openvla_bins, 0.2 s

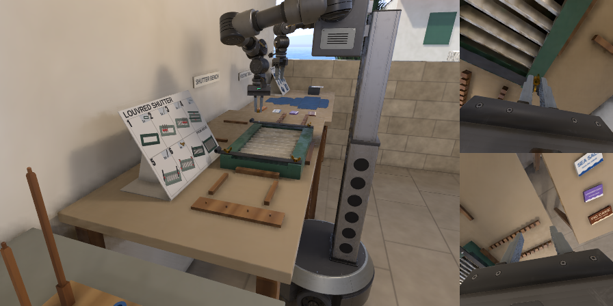R 314 -479 1782, 0 93 37, 60 -29 74, 54. L 142 -217 1400, 1 93 36, -100 -2 8, 14. Base. Camera 446, 0 -93 -37

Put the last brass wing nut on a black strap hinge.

128 128 128 128 128 128 125 135 123 153 128 128 128 0 128 128 128
